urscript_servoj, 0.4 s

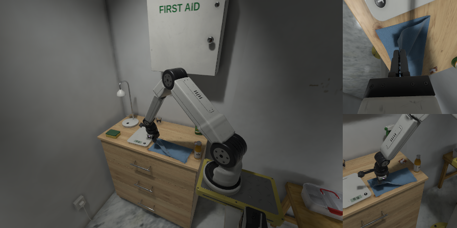R joints 24 48 99 -29 29 7, 535 -238 893, 0 -26 -97, -10 -96 26, 2. Camera 146 396 1475, 35 -82 -46, -92 -39 0
servoj([0.4193, 0.8444, 1.7268, -0.4982, 0.5137, 0.1143])
rq_move(249)

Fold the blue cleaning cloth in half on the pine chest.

servoj([0.3577, 0.9005, 1.7044, -0.6362, 0.5029, 0.1899])
rq_move(255)
